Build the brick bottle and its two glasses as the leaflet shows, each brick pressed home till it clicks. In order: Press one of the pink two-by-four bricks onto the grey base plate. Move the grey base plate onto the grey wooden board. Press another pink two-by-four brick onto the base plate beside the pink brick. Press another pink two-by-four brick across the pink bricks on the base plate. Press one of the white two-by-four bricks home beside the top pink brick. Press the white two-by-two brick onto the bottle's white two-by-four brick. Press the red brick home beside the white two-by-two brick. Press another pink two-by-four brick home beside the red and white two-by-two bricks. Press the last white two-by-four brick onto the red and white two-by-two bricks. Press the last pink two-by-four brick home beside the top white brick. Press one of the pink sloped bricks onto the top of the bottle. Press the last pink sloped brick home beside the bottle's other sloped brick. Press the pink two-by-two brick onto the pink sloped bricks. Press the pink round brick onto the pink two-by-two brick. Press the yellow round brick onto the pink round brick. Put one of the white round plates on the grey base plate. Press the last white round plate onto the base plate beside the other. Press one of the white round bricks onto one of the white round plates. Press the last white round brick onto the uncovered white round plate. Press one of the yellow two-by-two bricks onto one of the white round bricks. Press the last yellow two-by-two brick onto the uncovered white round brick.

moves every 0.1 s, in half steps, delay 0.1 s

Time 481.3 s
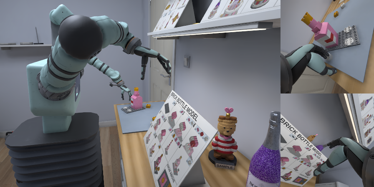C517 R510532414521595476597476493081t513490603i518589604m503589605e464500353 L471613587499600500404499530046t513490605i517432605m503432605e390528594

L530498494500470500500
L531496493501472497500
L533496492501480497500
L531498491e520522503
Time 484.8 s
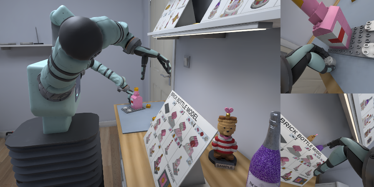C517 R510532414521595476597476493081t513490603i518589604m503589605e464500353 L482621585500600500400500507025t513480604i518442605m503442605e397539596

Lt501489497i499509498m500504499
Lt501492498i499506499m500503499
Lt500495499i500504499m500501499
Lt500497500i500503500m500501500
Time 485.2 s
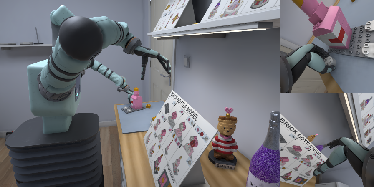C517 R510532414521595476597476493081t513490603i518589604m503589605e464500353 L482621585500600500400500507026t513481604i517441605m503442605e397539596

hold
hold
Lt500497499i500503499m501501500
Li500502499
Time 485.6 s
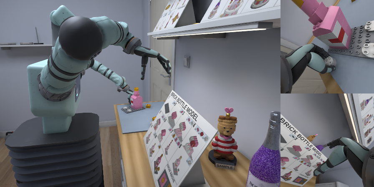C517 R510532414521595476597476493081t513490603i518589604m503589605e464500353 L482621585500600500400500507027t513482605i518441606m503442605e397539596

L499492498t500498500
L499486498
L497482499t500494499i500504499
L496478499i500503500
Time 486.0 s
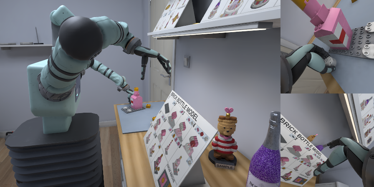C517 R510532414521595476597476492081t513490603i518589604m503589605e464500353 L482620585500600500400500507028t513482605i518442605m504442605e397537595

L497484499t501495499
Lt501497500
L499496498
Lt500498500i500502500
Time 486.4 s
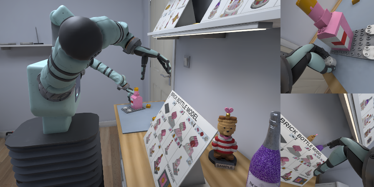C517 R510532414521595476597476493081t513490603i518589604m503589605e464500353 L482618585500600500400500507028t513482605i518441606m504442605e396536595

L496494499
L484480504
L470464506500502500500
L457470505500512500500
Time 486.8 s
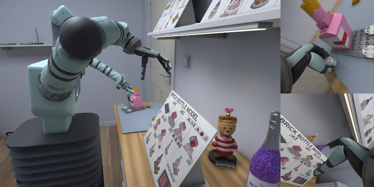C517 R511532414521595476597476493081t513490603i518589604m503589605e464500353 L479614586500600500400500508028t513482605i518441606m504442605e394531595

L448484504500524500500t500498500
L447492496500530500500
L450494486500530500500
L453496476500530500500
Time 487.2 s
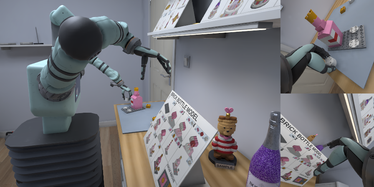C517 R510532414521595476597476492081t513490603i518589604m503589605e464500353 L468612585500600500404500528028t513482605i518441606m504442605e389522593

L457496469500532500500
L462496460498532501500
L469498454498532501500
L482500449500532500500
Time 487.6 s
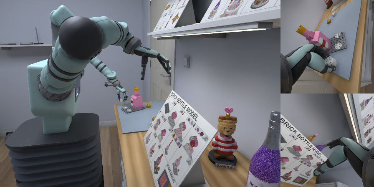C517 R510532414521595476597476492081t513490603i518589604m503589605e464500353 L460612578501600500413500549028t513482605i518441606m504442605e388518591

L494498447500530500500
L506498445498526501500
L514498440498522501500
L528500435500514500500
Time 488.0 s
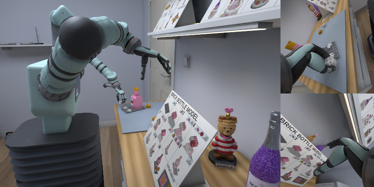C517 R510532414521595476597476493081t513490603i518589604m503589605e464500353 L461612565501600500425500566028t513482605i518441606m504442605e389522593

L539502431
L552504432
L559506440
L551506458
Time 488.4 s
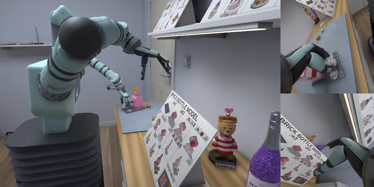C517 R510532414521595476597476493081t513490603i518589604m503589605e464500353 L471614551500600500426500568028t513482605i518441606m504442605e397536595

L535504474
L517502488
L503498497
L497496499499500498500
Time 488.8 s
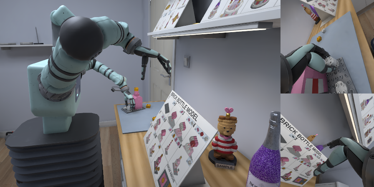C517 R511532414521595476597476493081t513490603i518589604m503589605e464500353 L477615548500600500426500567028t513482605i518441606m504442605e401541595

hold
hold
hold
hold
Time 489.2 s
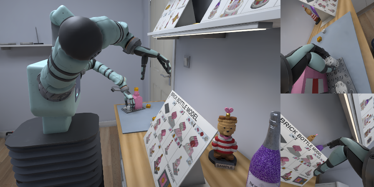C517 R510532414521595476597476492081t513490603i518589604m503589605e464500353 L477615548501600500426501568028t513482605i518441606m504442605e401541595

hold
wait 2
L500500500501498502500
L500502500
L498502501
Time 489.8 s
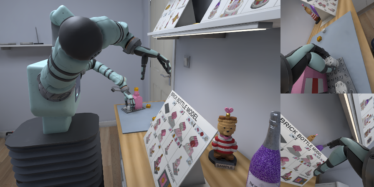C517 R510532414521595476597476493081t513490603i518589604m503589605e464500353 L477616548500600500426500567028t513482605i518441606m504442605e402542595

L498502501
hold
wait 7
L497498497
L497498497500502500500
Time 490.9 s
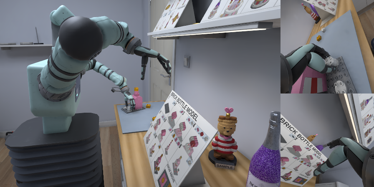C517 R510532414521595476597476492081t513490603i518589604m503589605e464500353 L477616548500600500426500567028t513482605i518441606m504442605e402542595

L497500499
L499500498
L497500497
L497500499
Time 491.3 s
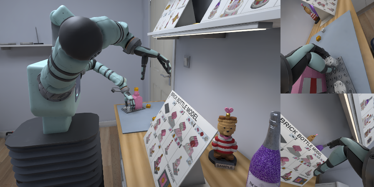C517 R510532414521595476597476492081t513490603i518589604m503589605e464500353 L477617548500600500426500568028t513482605i518441606m504442605e402543595

L497500499
L497500499
hold
hold
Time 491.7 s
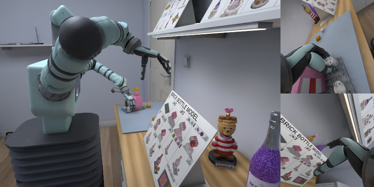C517 R510532414521595476597476492081t513490603i518589604m503589605e464500353 L476617548500600500426500568028t513482605i518442606m504442605e402543595

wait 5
L499498498
hold
L500498500
hold
hold
hold
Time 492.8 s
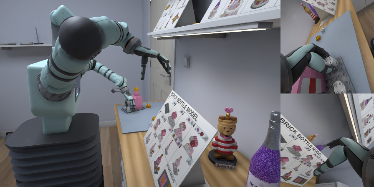C517 R510532414521595476597476492081t513490603i518589604m503589605e464500353 L477617548500600500426500568028t513483605i518442606m504442605e402543595

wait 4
Lt500498499i500501499
L500496500t500499500i500501500
L500490500t500501500i500499500m500499500
L497482499500502500500i500499500
L497480497500514500500t500502500i500498500m500497500
L497482497500526500500t500503500i500497500m500497500
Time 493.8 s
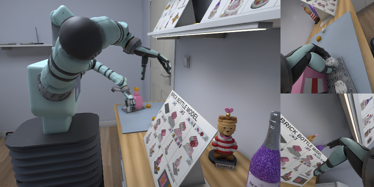C517 R510532414521595476597476492081t513490603i518589604m503589605e464500353 L477615548500600500429500571031t513484605i518440606m504441605e402542595

L497482497500530500500t500505500i500494500m500495500
L497484497500528500500i500493500m500494500e512500498
L497490497498518501500
Li500498500
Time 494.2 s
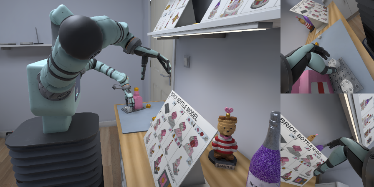C517 R511532414521595476597476492081t513490603i518589604m503589605e464499353 L476612548500600500444500583042t513488605i518433606m504435605e403541595

hold
hold
Lt500495500i499503500m500503500
Lt500494500i499506500m500505500
Lt500494500m500505500
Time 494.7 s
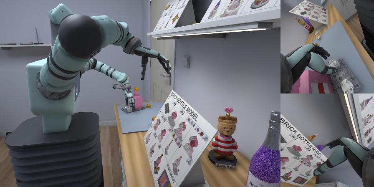C517 R511532414521595476597476492081t513490603i518589604m503589605e464499353 L476612548499600499444500583037t513485605i518436606m504436605e403542595

Lt500494500i500507500m500505500
Lt500494500i500507500m500505500
Lt500494500i500507500m500505500
Lt500494500i500507500m500505500
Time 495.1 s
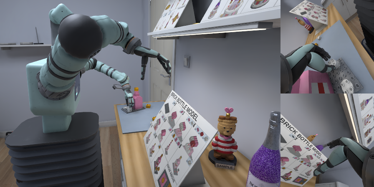C517 R510532414521595476597476492081t513490603i518589604m503589605e464499353 L476612548499600499444500583023t513479605i517444606m504443605e403542595

Lt500494500i500507500m499505500
Lt500494500i500507500m499505500
Lt500493499i500507499m500505499
Lt500493499i500507499m500506499
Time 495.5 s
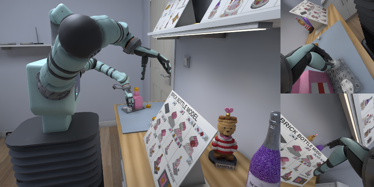C517 R510532414521595476597476492081t513490603i518589604m503589605e464499353 L476612548499600499444500583008t513471605i517452606m503449605e403542595

Lt500494500i500506500m500505500
Lm500504500
Lt500496500m500504500
Lm500505500
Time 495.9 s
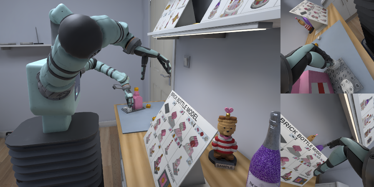C517 R510532414521595476597476492081t513490603i518589604m503589605e464499353 L476612548499600499444500583000t513466605i518457606m503454605e403542595

Lt500493498i500505499m500501500
Lt502480492i499513495m501504498
Lt503472485i498520490m501507495
Lt504472486m500508496
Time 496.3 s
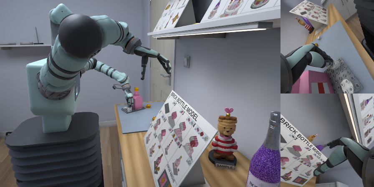C517 R510532414521595476597476492081t513490603i518589604m503589605e464499353 L476612548499600499444500583000t511461604i519460605m504457604e403542595

L500502500t504478489i497515493m500507497
L498506501502500499500t508468477i497522485m501512493
L497506499t506478488i498515492m502508496
L497508499m501507496
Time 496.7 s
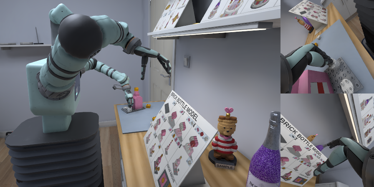C517 R510532414521595476597476492081t513490603i518589604m503589605e464499353 L476613548500600500444500583000t511457602i518462604m503458604e404542595

L497512499t508469478i497521486m501511494
L497516499t506472481i497519488m500510495
L496518499t507469478i497523485m501510494
L496522499t506472482i497518489m500509496
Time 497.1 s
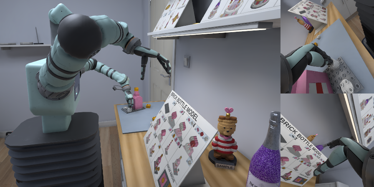C517 R510532414521595476597476492081t513490603i518589604m503589605e464499353 L477614548501600500444500583000t512457602i518463604m505458604e404543595

L496526499t506471480i497519488m500510495
L497528499t506472482i497520488m500509495
Lt506474484i497518489m500508496
Lt506480489i498511494m502505499
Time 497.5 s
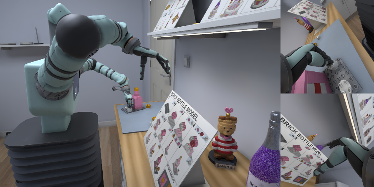C517 R509532413522595476597476492081t513490603i518589604m503589605e464499353 L476615548501600501444500583000t511456602i517464603m503461601e404544595

Lt505478487i498514491m501504499
L498524501t504480489i498513493
Lt504479488
Lt505480489
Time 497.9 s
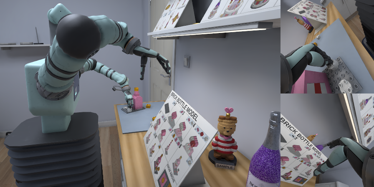C517 R510532414521595476597476492081t513490603i518589604m503589605e464499353 L476615548501600500444500583000t511456602i517464603m503461601e404544595

Lt504484492i498510494m501502500
Lt503489496i499507497m501500502
Lt503495498i499504498m500499502
Lt502500500i500501500m500497503
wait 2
L499514503
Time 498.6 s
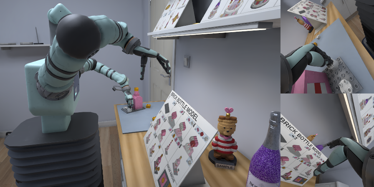C517 R510532414521595476597476492081t513490603i518589604m503589605e464499353 L476615548501600500444500583000t512456602i518464603m504461601e404544595

L498502501
L498492501
L498484501
L497484499
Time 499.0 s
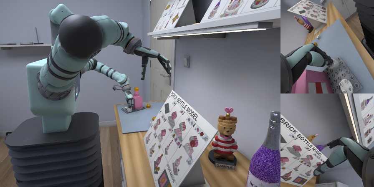C517 R511532414521595476597476492081t513490603i518589604m503589605e464499353 L477614548500600500444500583000t512456602i519462604m503460603e404543595

Lt501503501i499499500m500497502
hold
L497496499t501502501m500498502
Lt501500500i499501499
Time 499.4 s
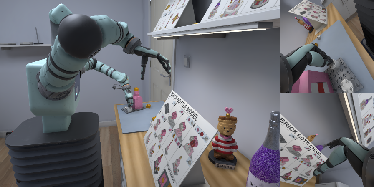C517 R510532414521595476597476492081t513490603i518589604m503589605e464499353 L476613548500600500444500583000t512457602i518461604m503460603e403542595

L499498498
L502486489t501505501i500496501m500493502
L508470476t501519503i501482503m499485503
L519472453t501530503i501473502m499475503
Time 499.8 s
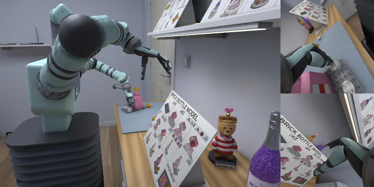C517 R510532414521595476597476492081t513490603i518589604m503589605e464499353 L477610546500600500444500583000t512458602i518459605m503458603e404541595

L531486432t501532503m499478502
L541494424i499482498m501483500
L545498424
L546502428500502500500
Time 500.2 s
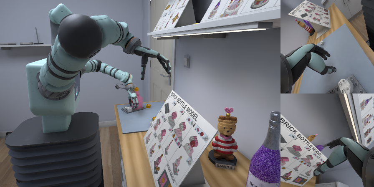C517 R511532414521595476597476492081t513490603i518589604m503589605e464499353 L486609530499600500444499583043t513488605i518433606m503433605e417549592

L548504427500504500500t500502500
L551504429499512498500
L552504430499522498500
L554506432499528498500
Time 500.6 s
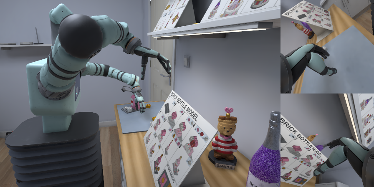C517 R510532414521595476597476492081t513490603i518589604m503589605e464499353 L497610515499600500453499588046t513490605i518432606m504431605e434557584

L557506433499530498500
L557506433499528498500
L554506436499524498500
L543504448499514498500
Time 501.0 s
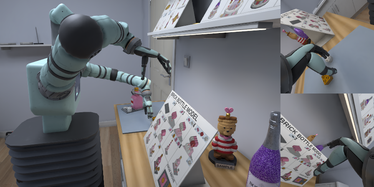C517 R511532414521595476597476492081t513490603i518589604m503589605e464499353 L509612502499600500470500596046t513490605i518432606m504431605e447561573

L531502461
L515500477
hold
hold
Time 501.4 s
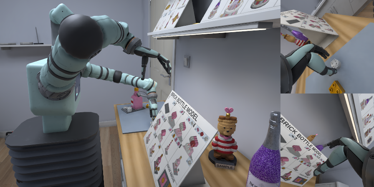C517 R511532414521595476597476492081t513490603i518589604m503589605e464499353 L515613494499600500474500597046t513490605i518432606m504431605e455563564

hold
hold
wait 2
L499498503
hold
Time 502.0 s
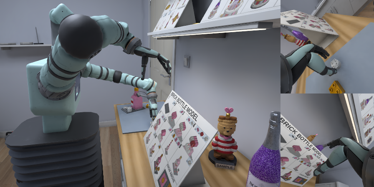C517 R511532414521595476597476492081t513490603i518589604m503589605e464499353 L515613495499600500474500597046t513490605i518432606m504431605e455563564

hold
L496496501
hold
hold
hold
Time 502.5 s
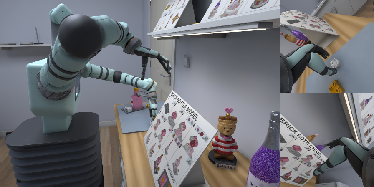C517 R511532414521595476597476492081t513490603i518589604m503589605e464499353 L514613495499600500474500597046t513490605i518432606m504431605e455563564

hold
L497508499
L497520499502502499500
L497528497
L497530497
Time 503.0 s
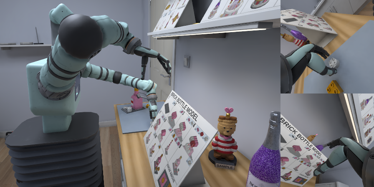C517 R511532414521595476597476492081t513490603i518589604m503589605e464499353 L514617494500600501475499597046t513490605i518432606m504431605e455565563

L497524497
L497514497
L497506499
hold
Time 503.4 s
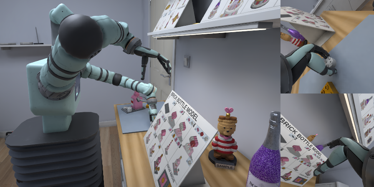C517 R511532414521595476597476492081t513490603i518589604m503589605e464499353 L514622494500600501475499597046t513490605i518432606m504431605e454568562

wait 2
Lt500495500i500505500m500506500
Lm500510500
Lt500495500i500505500m500505500
Lt500495500i500506500m500505500
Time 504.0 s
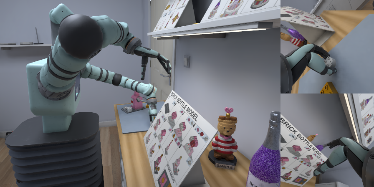C517 R511532414521595476597476492081t513490603i518589604m503589605e464499353 L514622494500600501475499597037t513487605i518436606m504438605e454568562

Lt500495500
Lt500496500
Lt500496499i500503499
Lt501490498i500508498m500504499
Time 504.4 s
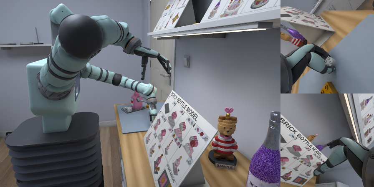C517 R511532414521595476597476492081t513490603i518589604m503589605e464499353 L514622494500600501475499597029t513482605i518441606m504441605e454568562

Lt501485496i500511497m500506498
Lt501487497i500509498
hold
Lt501490498i499507499m500504499
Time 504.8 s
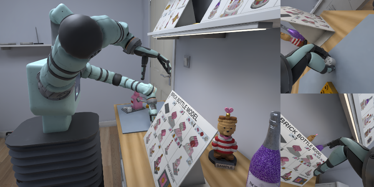C517 R511532414521595476597476492081t513490603i518589604m503589605e464499353 L514622494500600501475499597026t513480604i518443605m504442605e454568562

Lt500492498i499506499
Lt500494499i500505499m500502500
Lt500495499i500504499
Lt500496500i500503500
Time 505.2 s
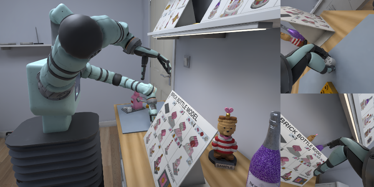C517 R511532414521595476597476492081t513490603i518589604m503589605e464499353 L514622494500600501475499597026t513481604i518442605m503442605e454568562

Lt500497500i500502500m500501500
Lt500498500i500501500
L497484503
L492460507
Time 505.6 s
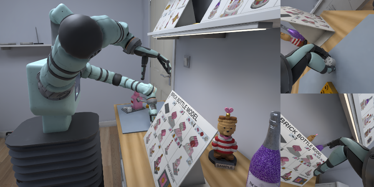C517 R511532414521595476597476492081t513490603i518589604m503589605e464499353 L514622494500600501475499597028t513482605i518442606m503442606e454568562

L481446519500498500500t500498499
L462452541500490500500e469466556
L444464558497484499500
L437476567497482499500t501499500
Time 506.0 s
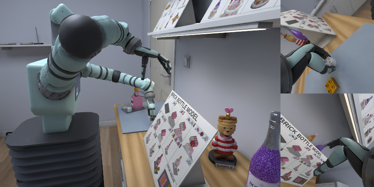C517 R511532414521595476597476493081t513490603i518589604m503589605e464500353 L509612500500600501470499595028t512482604i518442606m503442606e448560573

L436484570498480501500t501496500i500502499m500501499
L436490570497480503500t501495500i500503499m500502499
L436494570498480501500t500494499
L437496572498480501500
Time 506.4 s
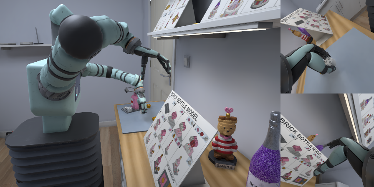C517 R510532414521595476597476493081t513490603i518589604m503589605e464500353 L495609516501600499456501590027t513482605i518442605m503442605e430555587

L439498573498484501500t500496499
L443498572
L447498572
L448498574t500494499
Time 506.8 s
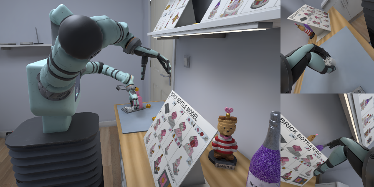C517 R510532414521595476597476493081t513490603i518589604m503589605e464500353 L483609532502600498448502585027t513482604i518442605m503442605e412546594

L451500575i499504499
L455504576m500502499
L458508579
L463514581
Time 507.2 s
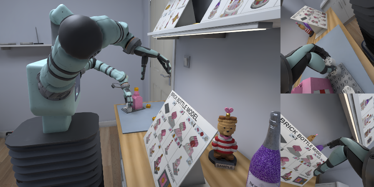C517 R510532414521595476597476493081t513490603i518589604m503589605e464500353 L472610548502600498448503585027t513482604i517443605m503442605e398537595

L474520569t500493499
L487524545t500492499i500504499m501503499
L495522523
Lt500493499
